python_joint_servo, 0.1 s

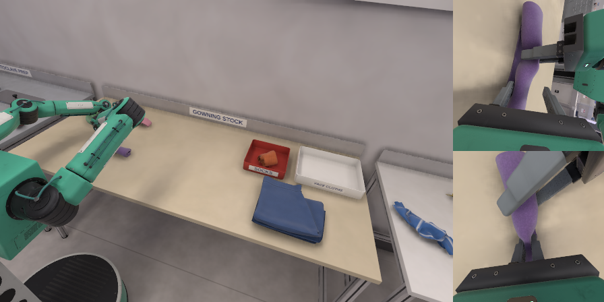R joints 113 9 -127 91 -74 49 -12, 626 19 26, 18 11 -98, 98 -10 17, 12. L joints 91 12 -115 45 -29 107 -53, 640 92 47, -73 -33 -60, -65 3 76, 64. Torso joints 530. Base. Camera -236 -860 901, 76 18 -62, 29 -96 7
right.servo_j([1.972, 0.150, -2.218, 1.582, -1.283, 0.863, -0.214])
right.gripper.move(0.012)
left.servo_j([1.596, 0.216, -2.003, 0.779, -0.509, 1.861, -0.930])
left.gripper.move(0.064)
torso.move(0.530)
base.move(0.000, 0.000, 0.000)

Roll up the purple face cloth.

right.gripper.move(0.007)
left.servo_j([1.615, 0.216, -2.002, 0.780, -0.549, 1.810, -0.960])
